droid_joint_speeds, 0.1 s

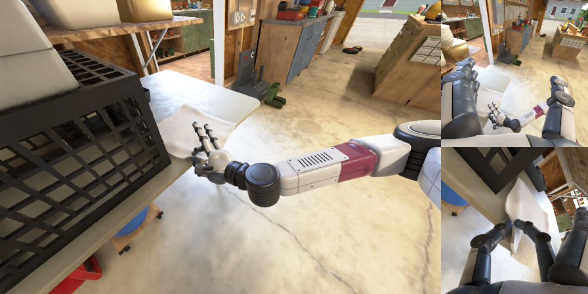R joints 117 38 74 128 -7 49 -56, 660 32 769, 69 65 -31, 57 -23 79, 0, tips 0 -12 146, 23 99 132, 0 6 148, -23 98 134. L joints 170 1 143 99 60 114 -28, 477 -59 1360, 89 -41 -21, -42 -91 0, 126, tips 0 76 145, 23 -74 147, 0 -74 147, -23 -74 147. Torso joints 10. Head -7 46. Camera 346 -10 1126, 69 -9 -72, -12 -99 0

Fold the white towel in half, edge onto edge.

[0.20, -0.03, -0.17, -0.01, 0.10, -0.03, -0.26, 1.00, 0.000, 0.000, 0.000, 0.000, -0.016, 0.014, 0.000, 0.000, 0.000, 0.000, -0.022, 0.011, 0.00, 0.00, 0.00, 0.00, 0.00, 0.00, 0.00, 0.00, 0.000, 0.000, 0.000, 0.000, 0.000, 0.000, 0.000, 0.000, 0.000, 0.000, 0.000, 0.000, 0.000, 0.00, 0.00]
